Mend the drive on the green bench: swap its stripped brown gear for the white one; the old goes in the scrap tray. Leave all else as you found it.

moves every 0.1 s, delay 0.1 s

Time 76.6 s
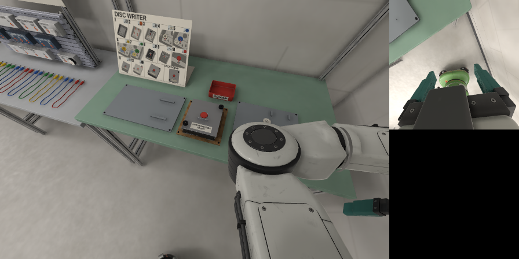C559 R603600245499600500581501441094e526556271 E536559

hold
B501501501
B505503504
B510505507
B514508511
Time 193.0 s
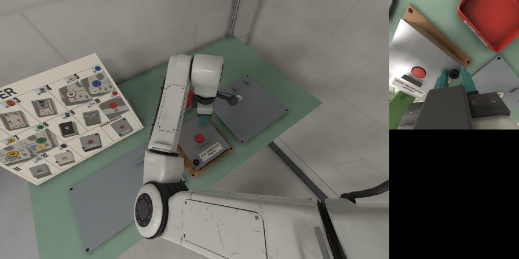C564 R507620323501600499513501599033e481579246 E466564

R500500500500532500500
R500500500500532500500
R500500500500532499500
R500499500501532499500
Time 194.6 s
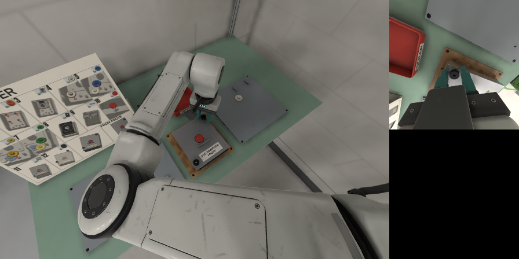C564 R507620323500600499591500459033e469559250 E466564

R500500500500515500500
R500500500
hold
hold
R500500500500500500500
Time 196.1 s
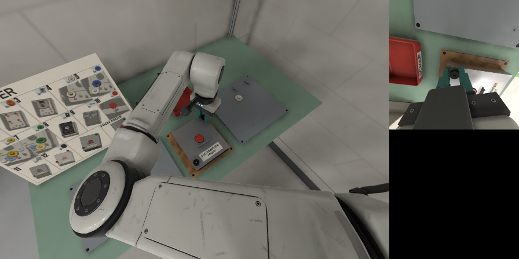C564 R507620323500600499581500442022e468557250 E466564

R500500500500500500496
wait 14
R500499500
hold
hold
R500499500500494500500
R500499500500478500500
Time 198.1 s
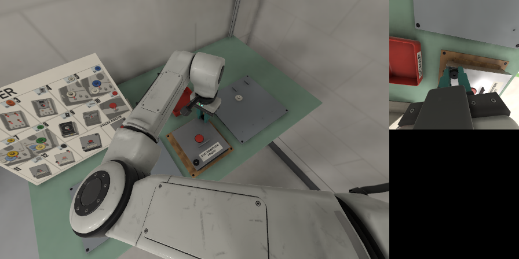C564 R507620323500600499581500442021e468557250 E466564

R501500500500465500500
R501500500500460500500
R500500500500459500500
R500500499500459501500
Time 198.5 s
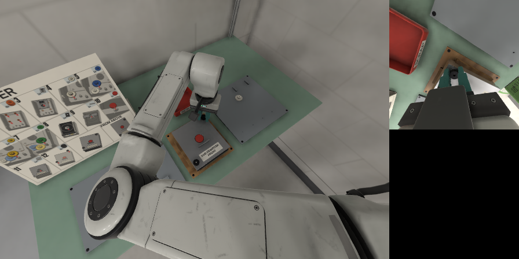C564 R508620323500600499598500480021e471562249 E466564

R500500499499458501500
R501499500499458500500
R500500500500459500500
R500500500500459500500
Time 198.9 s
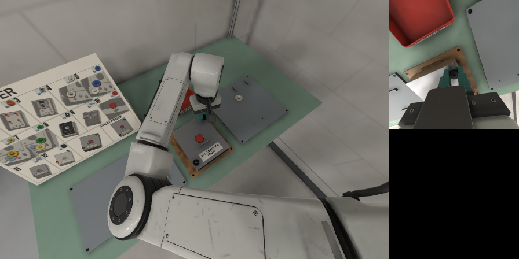C564 R508620323500600499592500540021e475570248 E466564

R500500500500459500500
R500499500499459500500
R500499499499459501500
R501500500499459501500
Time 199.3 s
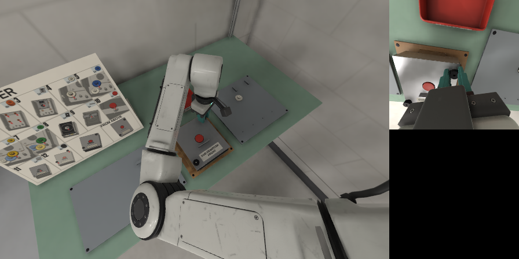C564 R507620323501600499554501584021e481578246 E466564

R500500500500458501500
R500500500500458500500
R500500499500459500500
R501500500500459500500
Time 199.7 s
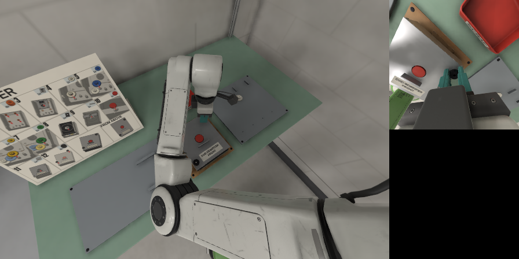C564 R507620323502600499497501600021e488587247 E466564

R500499500499459501500
R500499500499459501500
R500500500500459500500
R501500500500465500500
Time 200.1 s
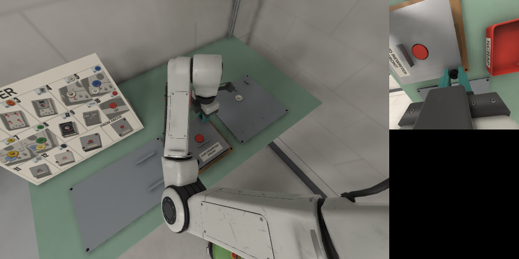C564 R507620323501600499441502581021e492590247 E466564

R501500500500480500500
hold
hold
R500500500500500500500
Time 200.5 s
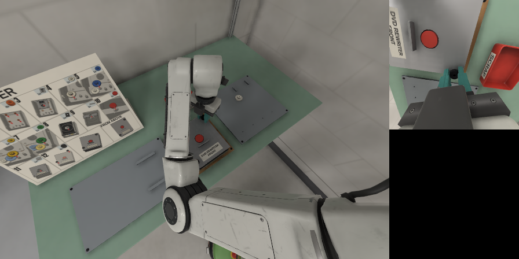C564 R507620323502600500418502558021e493591247 E466564

hold
R500499500e496496500
Re493494499
hold
R500499500e494495500
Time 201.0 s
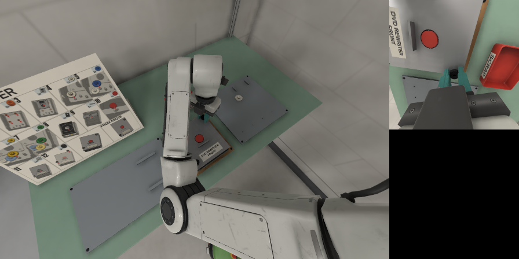C564 R507620323502600500418502558021e492590247 E466564

R500498500e493494500
Re494494500
hold
R500499500e495495500
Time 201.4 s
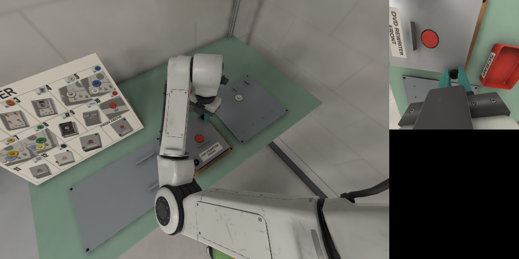C564 R507619323502600499418502558021e489588247 E466564

Re494494500
R500498500
Re495495500
hold
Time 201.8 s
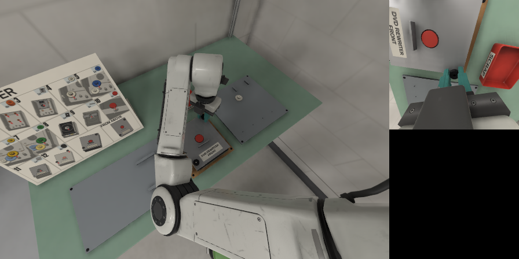C564 R507619323502600500418502558021e487586247 E466564

hold
R501499500
hold
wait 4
R500495500e496495501
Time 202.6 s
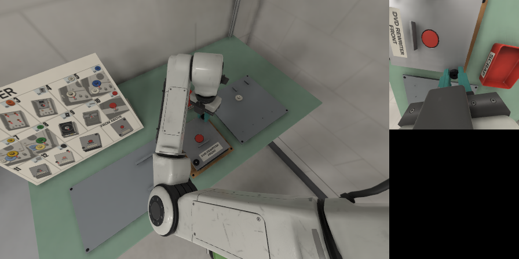C564 R507619323502600500418502558021e486585247 E466564

R500490500e491489503
R501486502500501500500e486483505
R503485503500503500500e483479508
R503489504500508500500e482476508
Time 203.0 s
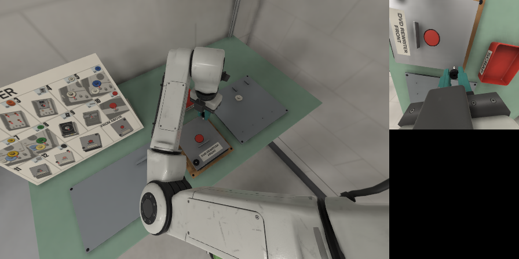C564 R507615324502600500419502559021e483581248 E466564

R503494505500512500500e483476507
R504498506500515500500e485476508
R505499507500517500500e490482510
R505499508500518499500e494489510
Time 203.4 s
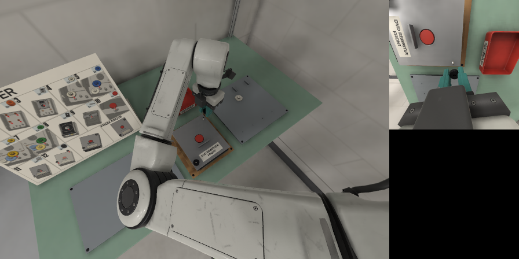C564 R509612326501600499431501572021e476571251 E466564

R505500509500518499500e497492510
R505501508500518500500
R505501508501518500500
R505501509501518500500
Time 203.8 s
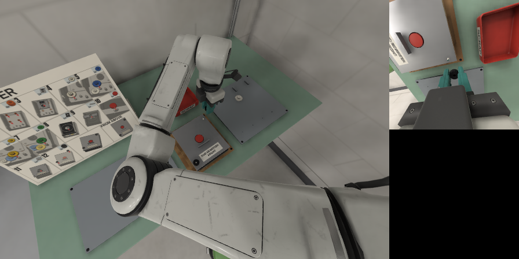C564 R511613329501600499452502588021e475567256 E466564

R505500509500518500500
R506500508500519500500
R505500508500519500500
R505500508500518500500e498491511
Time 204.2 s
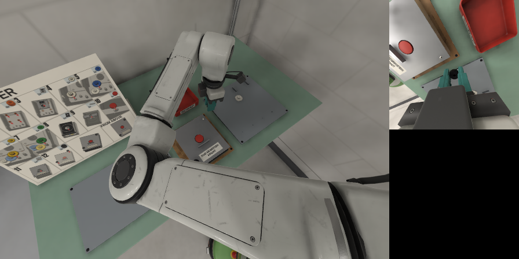C564 R513613333501600499477501597021e474565260 E466564

R506500509500518500500e498490512
R505500509501518500500
R505501509501518500500
R505501508500518500500
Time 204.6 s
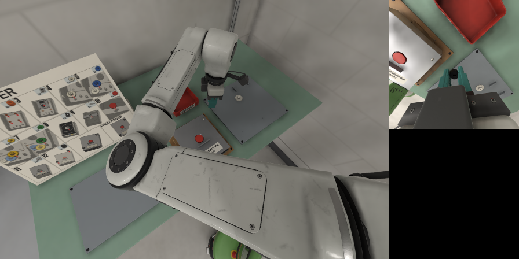C564 R516613337501600499503501600021e474561265 E466564

R506500508500519500500
R505500509500518500500
R505500510500518500500
R505500510500518500500e500491512
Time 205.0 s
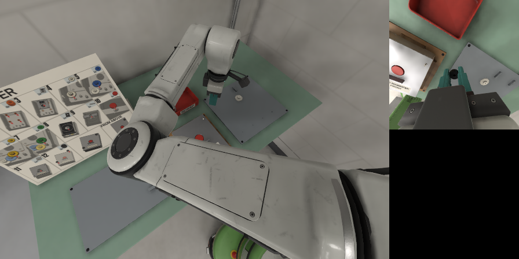C564 R518614341501600499530501596021e474559269 E466564

R505500509501518500500
R506500508501518500500
R507500508500519500500
R506500509500519500500
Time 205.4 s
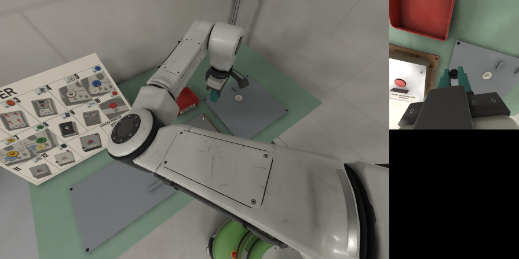C564 R520614344500600499554500584021e475556274 E466564

R505500509500518500500
R505501508500517500500
R505502507501517500500e502493509
R504503506501516500500
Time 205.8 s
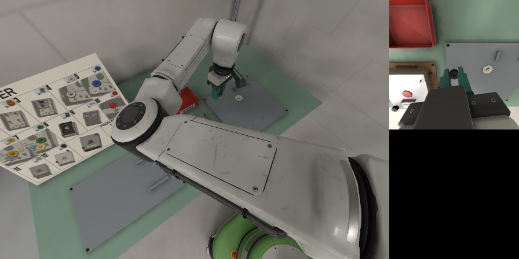C564 R523614348500600499574501568021e476554278 E466564

R503505505500513500500
R502513503500508500500
R501520502e506515499
R501522501e507517498
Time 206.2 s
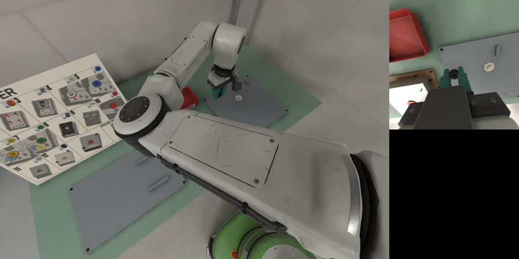C564 R524618349500600500584500555021e477554281 E466564

R500519501e506513499
R500514501
R501510500
R501505500
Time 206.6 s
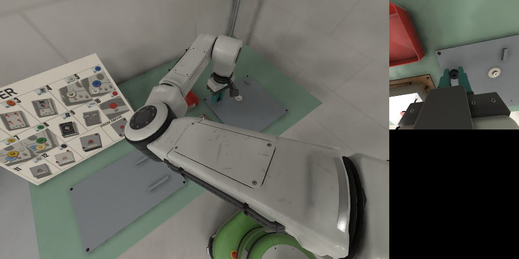C564 R524626350500600500584500555021e479559280 E466564

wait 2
R500500500
R500502500
R500504499
R500505499
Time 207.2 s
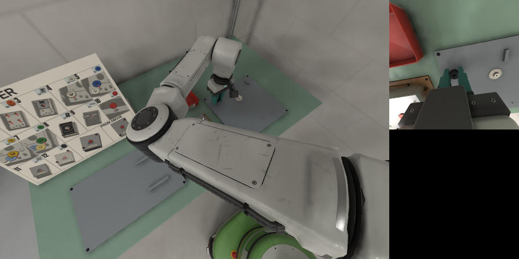C564 R524627350500600500584500555021e480560280 E466564

R500504500
R500504500
R500504499
R500504499
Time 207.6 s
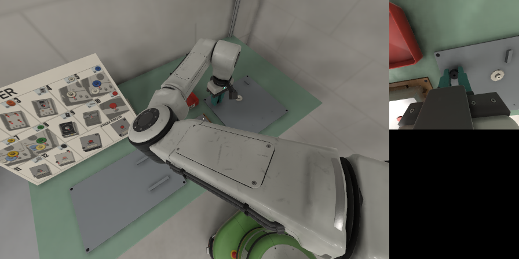C564 R524629350500600500584500555021e480561279 E466564

R500504500
R500503500
R501502500
R501501500
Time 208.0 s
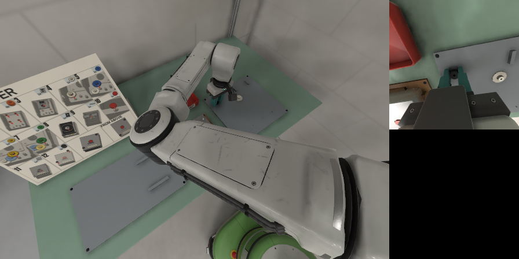C564 R524631350500600500584500555021e481562279 E466564

R500500500
R500500500
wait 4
R501500500500500500517
hold
hold
hold
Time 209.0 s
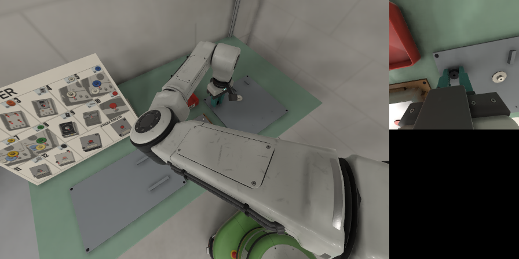C564 R524631350500600500584500555029e481562279 E466564

hold
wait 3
R500494500
R500489500
R500482500
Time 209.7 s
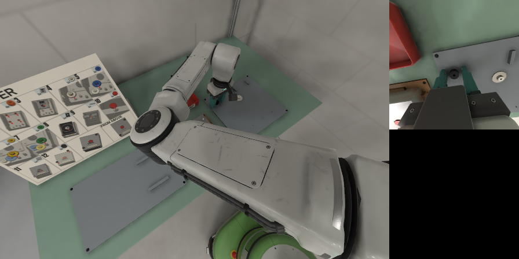C564 R524630350500600500584500555038e481562279 E466564

R500477499
R498469498
R497465495500501500500
R495471488500506500500e489483493
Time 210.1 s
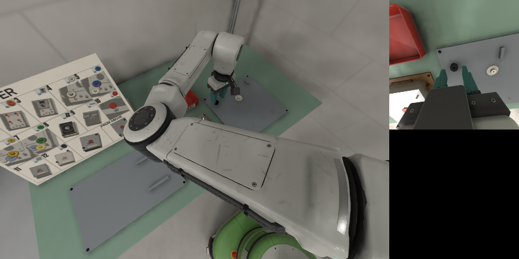C564 R524621349500600500584500555038e479558279 E466564

R494481481500513500500
R493490475500517500500
R492495471499518500500
R490498469499519500500
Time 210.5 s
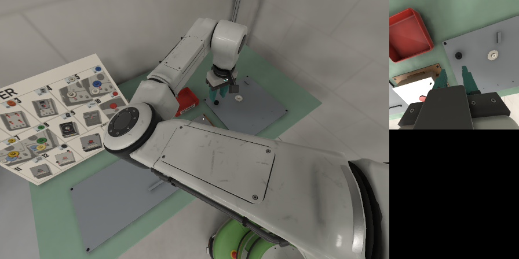C564 R521612342500600500591500541038e474553274 E466564

R489500469500519500500
R490500469500519500500
R490500469500519500500e489490472
R490499469499519500500e490489471
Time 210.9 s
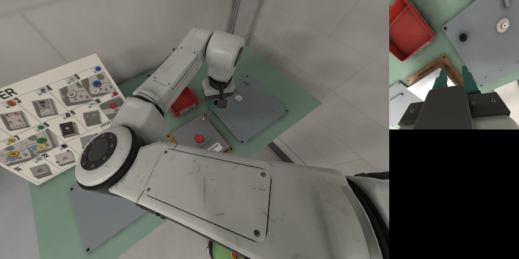C564 R517612329500600500599500515038e469552262 E466564

R489499469499518500500e492490470
R490500469500518500500
R490501469500519500500
R491501468500519500500
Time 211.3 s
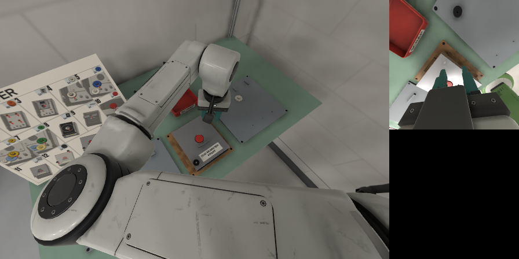C564 R513612316499600500599501488038e465548249 E466564

R490500468499519500500
R490500468499519500500
R490500469500519500500
R490500469500519500500
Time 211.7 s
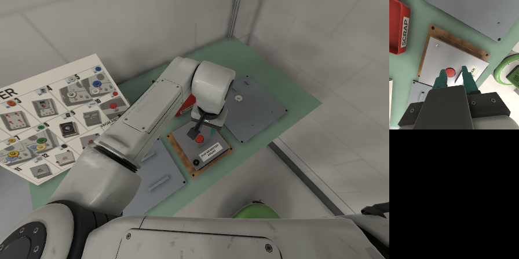C564 R508612303499600500592501461038e463543234 E466564

R490500470500518500500
R490500470500518500500
R490499470500518500500e506489464
R491499472499517500500e509498464
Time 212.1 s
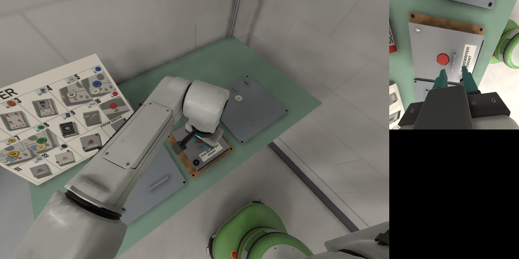C564 R504612290499600501578501438038e464538219 E466564

R492499475499515500500e510498468
R493499479500513500500e509493473
R494500481500512500500e509497476
R496503486500509500500e508502482
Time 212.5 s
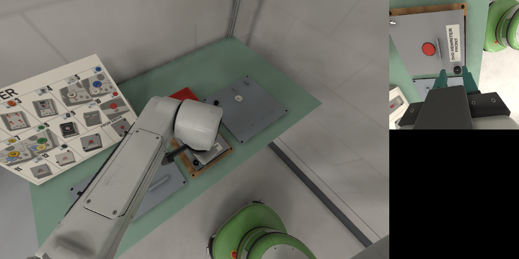C564 R500612280500600501563501422038e468536206 E466564

R497506491500506500500
R498508496
R499509498
R501506500
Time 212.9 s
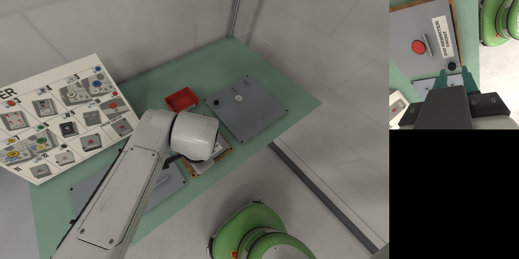C564 R499614275500600501555501416038e470536200 E466564

hold
hold
hold
R500503502500500500496
R501506503
